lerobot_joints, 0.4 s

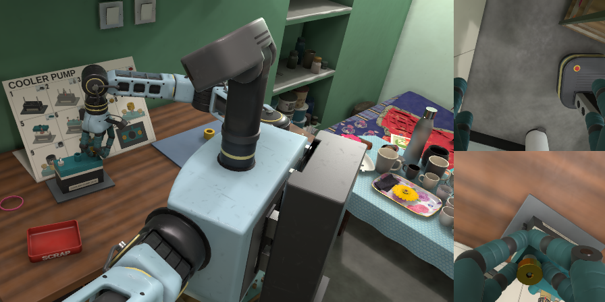R joints 83 38 -78 82 -97 96 126, 547 -200 113, 0 0 -100, -12 99 0, 0, tips 18 -6 130, 19 5 131, -19 18 131, -19 -17 131. L joints 30 119 -26 111 -64 87 -83, 337 472 221, 0 0 -100, 0 -100 0, 112, tips 19 66 131, 19 -66 131, -19 -66 131, -19 66 131. Torso joints 636. Base. Camera -160 576 811, 32 -78 -55, -89 -44 11
{"right_j1.pos": 83.4, "right_j2.pos": 38.2, "right_j3.pos": -78.4, "right_j4.pos": 81.7, "right_j5.pos": -96.6, "right_j6.pos": 96.4, "right_j7.pos": 125.7, "right_grip.pos": 0, "right_thumb_x.pos": 18.1, "right_thumb_y.pos": -6.2, "right_thumb_z.pos": 130.4, "right_index_x.pos": 18.6, "right_index_y.pos": 4.7, "right_index_z.pos": 130.7, "right_middle_x.pos": -18.6, "right_middle_y.pos": 17.6, "right_middle_z.pos": 131.0, "right_ring_x.pos": -18.6, "right_ring_y.pos": -17.4, "right_ring_z.pos": 130.6, "left_j1.pos": 30.4, "left_j2.pos": 119.4, "left_j3.pos": -26.4, "left_j4.pos": 111.4, "left_j5.pos": -64.0, "left_j6.pos": 87.4, "left_j7.pos": -83.4, "left_grip.pos": 100, "left_thumb_x.pos": 18.6, "left_thumb_y.pos": 66.1, "left_thumb_z.pos": 131.0, "left_index_x.pos": 18.6, "left_index_y.pos": -66.1, "left_index_z.pos": 131.0, "left_middle_x.pos": -18.6, "left_middle_y.pos": -66.1, "left_middle_z.pos": 131.0, "left_ring_x.pos": -18.6, "left_ring_y.pos": 66.1, "left_ring_z.pos": 131.0, "t1.pos": 635.8, "forward.pos": 0.0, "left.pos": 0.0, "turn_left.pos": 0.0}

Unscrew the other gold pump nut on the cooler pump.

{"right_j1.pos": 83.8, "right_j2.pos": 38.8, "right_j3.pos": -78.8, "right_j4.pos": 80.8, "right_j5.pos": -96.2, "right_j6.pos": 96.2, "right_j7.pos": 98.8, "right_grip.pos": 0, "right_thumb_x.pos": 18.1, "right_thumb_y.pos": 3.0, "right_thumb_z.pos": 126.1, "right_index_x.pos": 18.6, "right_index_y.pos": -10.7, "right_index_z.pos": 122.5, "right_middle_x.pos": -18.6, "right_middle_y.pos": 0.3, "right_middle_z.pos": 124.4, "right_ring_x.pos": -18.6, "right_ring_y.pos": -1.2, "right_ring_z.pos": 124.2, "left_j1.pos": 30.4, "left_j2.pos": 119.4, "left_j3.pos": -26.4, "left_j4.pos": 111.5, "left_j5.pos": -63.9, "left_j6.pos": 87.4, "left_j7.pos": -83.4, "left_grip.pos": 100, "left_thumb_x.pos": 18.6, "left_thumb_y.pos": 66.1, "left_thumb_z.pos": 131.0, "left_index_x.pos": 18.6, "left_index_y.pos": -66.2, "left_index_z.pos": 131.0, "left_middle_x.pos": -18.6, "left_middle_y.pos": -66.2, "left_middle_z.pos": 131.0, "left_ring_x.pos": -18.6, "left_ring_y.pos": 66.2, "left_ring_z.pos": 131.0, "t1.pos": 635.8, "forward.pos": 0.1, "left.pos": 0.0, "turn_left.pos": 0.0}
